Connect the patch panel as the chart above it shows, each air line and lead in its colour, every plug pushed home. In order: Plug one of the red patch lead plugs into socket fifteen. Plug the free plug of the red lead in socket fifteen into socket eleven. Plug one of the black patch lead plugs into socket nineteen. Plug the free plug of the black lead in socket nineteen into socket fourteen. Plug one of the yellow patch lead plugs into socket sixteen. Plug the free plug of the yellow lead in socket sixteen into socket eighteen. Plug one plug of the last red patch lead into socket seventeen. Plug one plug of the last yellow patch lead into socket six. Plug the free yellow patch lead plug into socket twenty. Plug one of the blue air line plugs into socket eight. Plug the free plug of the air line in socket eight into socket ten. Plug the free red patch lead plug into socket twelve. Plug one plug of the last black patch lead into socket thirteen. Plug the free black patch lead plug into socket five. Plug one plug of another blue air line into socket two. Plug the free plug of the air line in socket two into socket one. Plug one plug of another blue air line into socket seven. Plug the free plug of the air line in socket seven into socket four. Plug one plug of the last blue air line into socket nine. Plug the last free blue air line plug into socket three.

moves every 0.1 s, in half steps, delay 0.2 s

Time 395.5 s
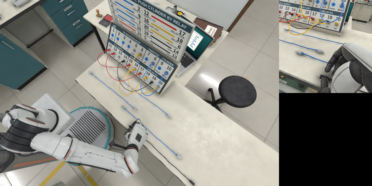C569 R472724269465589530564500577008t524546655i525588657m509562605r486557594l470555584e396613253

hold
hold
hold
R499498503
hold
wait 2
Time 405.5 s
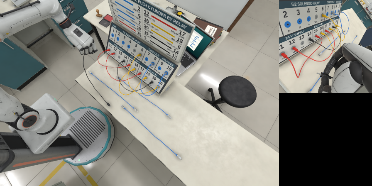C569 R405674388478598498587518454000t525552654i526579656m509564589r486561579l469559572e344585308

R556548511498516494500
R555548509498514494500
R552548508500512494500
R550550507500510494500
R550552507500510494500
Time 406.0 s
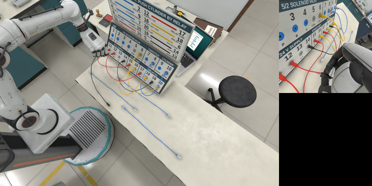C569 R421687392483598498579512440000t525552654i526579656m509564589r486561579l469559572e354593322

R552554508500510494500
R551552504500510494500
R537538503500508494500
R524522501
R511508500
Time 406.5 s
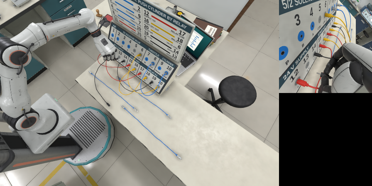C569 R436702394487599497573508432000t525552654i526579656m509564589r486561579l469559572e364604331

Rt502513494i502488494
Rt502509496i502492496r499501499
R499498498t501507497i501494497
hold
Rt501507497
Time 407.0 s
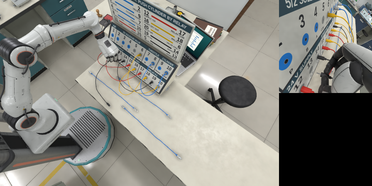C569 R439706395489599498572506431000t525552654i526579656m509564589r486561579l469559572e365607333

hold
R500498496
hold
hold
hold
R503500501
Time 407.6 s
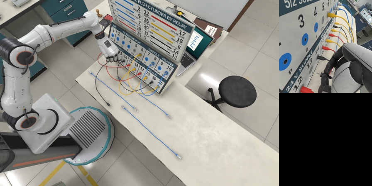C569 R439706395489599498572506431000t525552654i526580656m509564589r485562579l469559572e365606333

R506502504498502501500
R508506505
R510508505498500501500
R510504503
R507502502
hold
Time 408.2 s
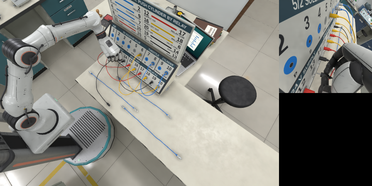C569 R441708396488599496571506430000t525552654i526580656m509564589r485562579l469559572e368610335

hold
hold
Rt501508497i501492496
R500498500t502511496i502490495
R501500502t502511495i502489495
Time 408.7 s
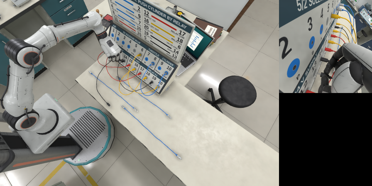C569 R442708396488599496571506430000t525552654i526579656m509564589r485562579l469559572e368611336

hold
R502500499
R503500501i502489494
hold
R503500501
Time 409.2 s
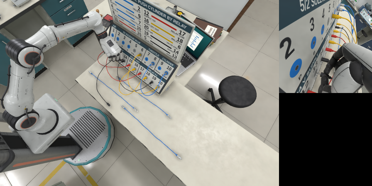C569 R442708397488599496571506430000t525552655i526579657m509564589r485562579l469559572e368611336

R503500501
hold
R502500499
hold
hold
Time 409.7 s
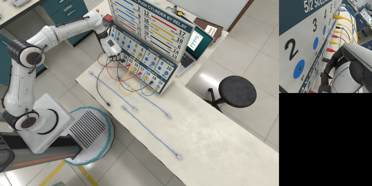C569 R443709398488599496571506430000t525552655i526579657m509564589r485562579l469559572e369612337

R499500498t502514494i503487493
Rt502516492i503485491
Rt503519490i504482489
R502498499t503522488i504479487
R502498499t503519490i504482489
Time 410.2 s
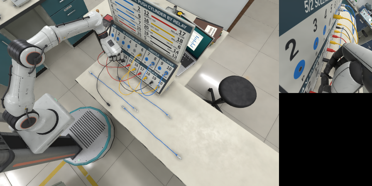C569 R443709398488599496571506430000t525553655i526579657m509564589r485562579l469559572e369612337

R503498501t503521488i504480487
R503498503t504524487i505478486
R503500503
R503500503
R503500501
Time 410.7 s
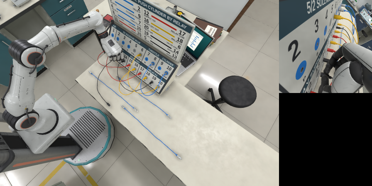C569 R443709398488599496571506430000t524553655i526579657m509564589r485562579l469559572e369613337

R503500501
R503502503
R506502504
R506504504
hold
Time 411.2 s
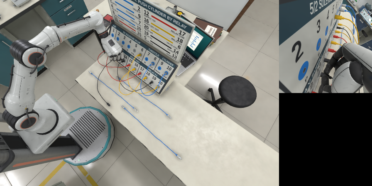C569 R444709399488599496571506430000t524553655i526579657m509564589r485562579l469559572e370614338

R504504505
R506506504
R507506506
R507506506
R504508505
R504506505
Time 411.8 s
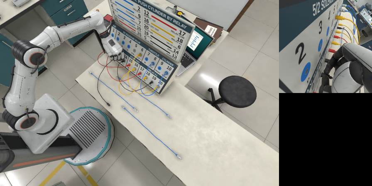C569 R445710400488599496571506430000t523553655i526579657m509564589r485562579l469559572e370616339

R504506505
R505508507
hold
hold
hold
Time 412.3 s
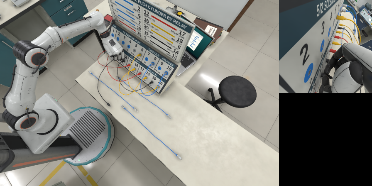C569 R445710400488599496571506430000t522553654i526580657m509564589r485562579l469559572e370616339

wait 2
R503506503
R503504501
R500502500
R499500498
R499498496
R496498495
hold
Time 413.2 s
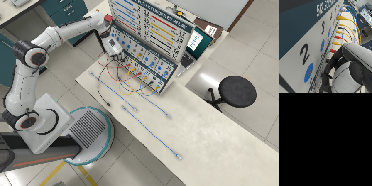C569 R445710400488599496571506430000t523553654i526579657m509564589r485562579l469559572e370616339

Rt503520489i504481488
R499498496t503519490i504481489
Rt503521488i504479487
Rt504523487i505477486
Rt503523487
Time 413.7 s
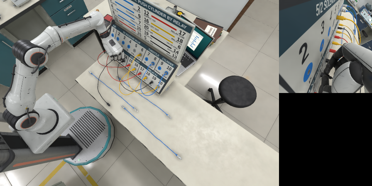C569 R445710400488599496571506430000t524553655i526579657m509564589r485562579l469559572e370615339

hold
hold
R499498498
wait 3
Rt502515493i503486492
Rt500503499i500497499
Rt500499500i500501500
Rt500498500i500501500
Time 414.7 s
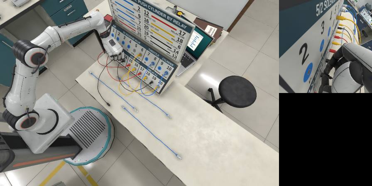C569 R445710400488599496571506430000t524553655i526579657m509564589r485562579l469559572e370615339

Rt500498500i500502500
Rt500498500i500502500
Rt500496500i499504500
Rt500496500
Ri499503500
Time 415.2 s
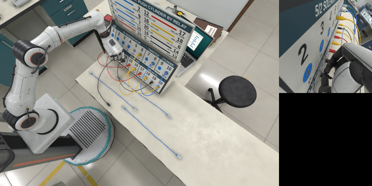C569 R445710400488599496571506430002t524550655i526582657m509564589r485562579l469559572e370615338

Rt499497500
Rt499497500i499503500
hold
Rt499497501
hold
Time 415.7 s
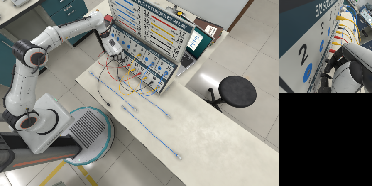C569 R445710400488599496571506430005t524548654i525584656m509564589r485562579l469559572e370615339

Ri499502501
R498500494
R495498491
R491494488t499498501i499502501
R491492488i499502502
R492492490t499499501
